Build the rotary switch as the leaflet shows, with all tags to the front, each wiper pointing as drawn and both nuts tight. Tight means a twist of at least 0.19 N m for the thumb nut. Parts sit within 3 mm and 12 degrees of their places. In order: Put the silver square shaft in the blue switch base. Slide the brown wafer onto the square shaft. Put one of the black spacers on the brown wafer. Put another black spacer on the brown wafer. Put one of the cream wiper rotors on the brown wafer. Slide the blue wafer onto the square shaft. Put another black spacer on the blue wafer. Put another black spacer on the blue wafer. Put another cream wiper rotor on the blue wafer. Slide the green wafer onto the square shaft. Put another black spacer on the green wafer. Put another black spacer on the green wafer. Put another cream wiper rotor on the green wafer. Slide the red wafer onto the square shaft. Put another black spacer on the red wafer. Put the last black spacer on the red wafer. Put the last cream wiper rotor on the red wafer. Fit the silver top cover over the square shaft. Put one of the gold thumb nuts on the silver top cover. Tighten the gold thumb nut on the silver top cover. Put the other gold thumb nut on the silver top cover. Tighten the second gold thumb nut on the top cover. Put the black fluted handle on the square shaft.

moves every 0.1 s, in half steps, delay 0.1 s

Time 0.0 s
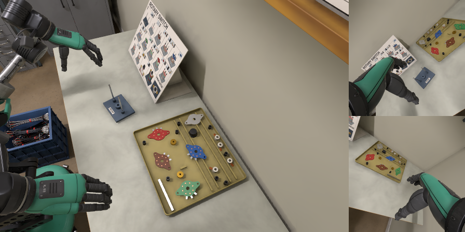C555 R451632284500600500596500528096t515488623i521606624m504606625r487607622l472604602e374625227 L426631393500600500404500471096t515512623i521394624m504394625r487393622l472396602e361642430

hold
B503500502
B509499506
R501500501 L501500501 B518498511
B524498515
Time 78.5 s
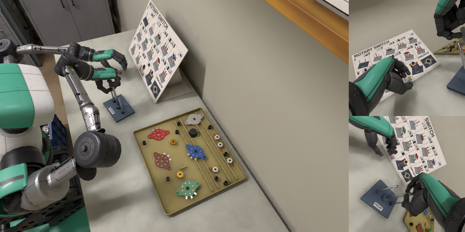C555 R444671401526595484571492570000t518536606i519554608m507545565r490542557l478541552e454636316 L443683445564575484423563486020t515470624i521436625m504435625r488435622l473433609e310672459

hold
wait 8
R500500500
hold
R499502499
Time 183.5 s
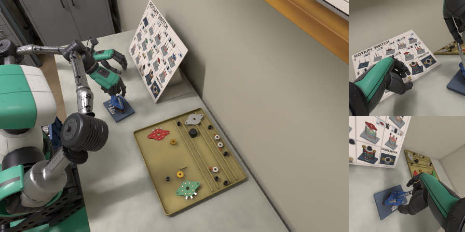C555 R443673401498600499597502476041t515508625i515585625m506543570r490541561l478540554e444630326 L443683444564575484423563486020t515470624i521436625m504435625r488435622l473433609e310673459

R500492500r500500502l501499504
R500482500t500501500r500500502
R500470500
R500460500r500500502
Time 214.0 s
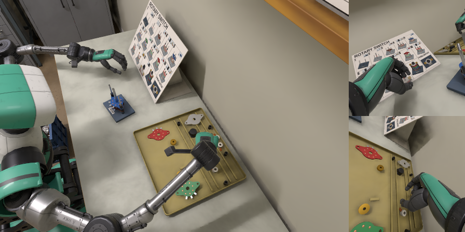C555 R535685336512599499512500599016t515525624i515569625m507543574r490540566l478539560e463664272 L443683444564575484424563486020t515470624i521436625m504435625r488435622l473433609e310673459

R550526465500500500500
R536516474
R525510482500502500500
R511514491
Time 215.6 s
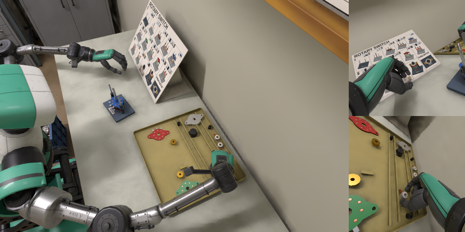C555 R546697328511599499513500599016t515525624i515569625m507543574r490540566l478539560e465668276 L443683444564575484423563486020t515470624i521436625m504435625r488435622l473433609e310673459

hold
R501500499t500503500i500498500
R501502499t500505500i500497500
Ri500497500
Rt500505500i500496500
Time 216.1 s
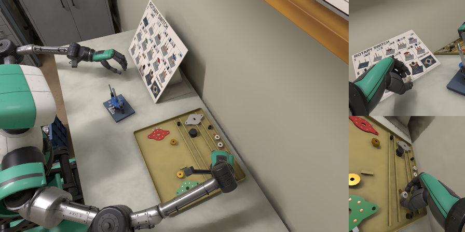C555 R546698328511599499513500599013t516527624i515567625m507543574r490540566l478539560e465668276 L443683444564575484423563486020t515470624i521436625m504435625r488435622l473433609e310673459

Rt500504500i500496500
Rt500504500i500496500
Rt500501500i500499500
Rt500506498i501495498m500500499r500501499l500500499
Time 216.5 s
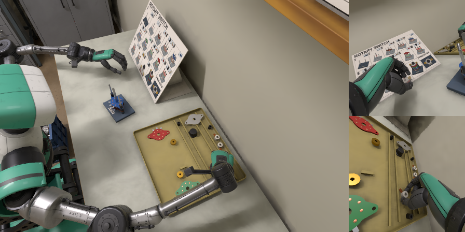C555 R546698328511599499513500599008t515531625i515564625m507543574r490540566l478539560e465668276 L443683444564575484424563486020t515470624i521436625m504435625r488435622l473433609e310673459

Rt500510497i501491497m500500497r500500497l501500497
Rt500511496i501490497
R500494500m500500497r500500497
R499482499t501510497i502490497m500500497r500500497l500500498
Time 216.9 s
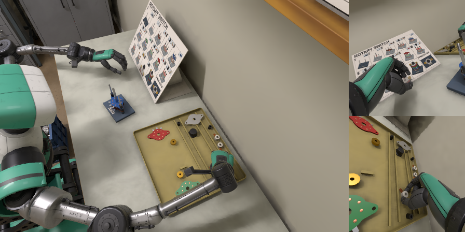C555 R546698328511599499513500599006t515532624i515563625m507544572r490540564l479539557e465668276 L443683444564575484423563486020t515470624i521436625m504435625r488435622l473433609e310673459

R497464500500498500500m500500497l500500498
R497448500500496500500m500500497r500500497l500500498
R488442510500492500500m500500497r500500497l501501498e502466518
R468442522500486500500
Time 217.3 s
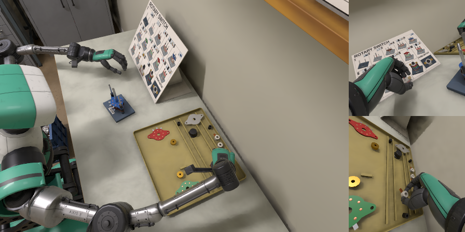C555 R546692328511599499512500599006t515533624i516563625m507544568r491540561l479539555e465666278 L443683444564575484423563486020t515470624i521436625m504435625r488435622l473433609e310673459

R447448535500482500500m500500497r500501497l500501498
R432452545500480500500
R423458551499480501500m500500497r499501498l500500498
R422462558499480501500
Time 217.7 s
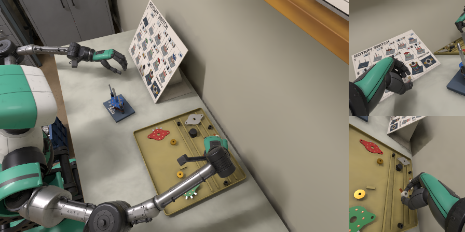C555 R536681335511599500500500600006t515533624i516563625m507544565r491541557l479541553e464662276 L443683444564575484423563486020t515470624i521436625m504435625r488435622l473433609e310673459

R428466558500480500500m500501498r499501499l500501499e496490496
R431470555501480501500e497488500
R430470550501480501500
R428474547500480503500r500502499
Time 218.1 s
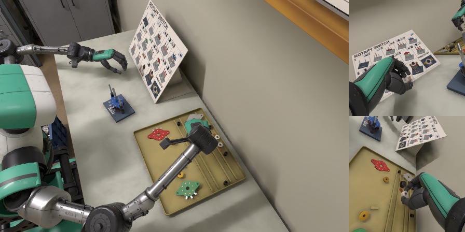C555 R521673347512599501486500599007t515533624i516563625m507545563r490541556l478541551e463660275 L443683444564575484424563486020t515470624i521436625m504435625r488435622l473433609e310673459

R428470547501480501500
R429474546501480501500
R428476547500480500500
R425476553500480500500e502486518
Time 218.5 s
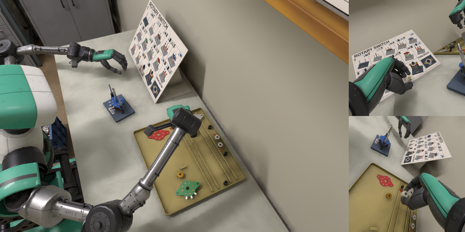C555 R504667358511599503470500595007t515533624i516563625m507545562r490543556l478542551e464658277 L443683444564575484424563486020t515470624i521436625m504435625r488435622l473433609e310673459

R423476554500480500500e501482523
R423478554499480501500e502486527
R423478554501480501500e502486530
R426488554500480503500
